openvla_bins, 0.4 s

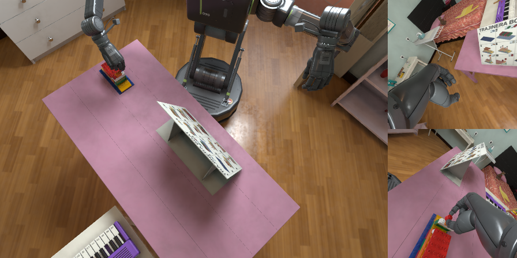R -354 -301 1269, -2 37 93, 66 71 -26, 4, tips 15 33 124, 16 59 126, 6 44 66, -10 41 59, -22 40 53. L 409 -175 956, -3 36 93, 8 -93 37, 26, tips 15 -26 124, 21 -67 126, 4 -67 125, -12 -68 122, -28 -70 109. Base. Camera 1223, 3 -37 -93

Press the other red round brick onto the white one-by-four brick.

128 130 135 128 128 128 0 128 128 128 128 128 128 128 128 128 128 128 128 128 128 128 128 128 128 128 128 128 69 128 128 128 128 128 128 128 128 128 128 128 128 128 128 128 128 128 128
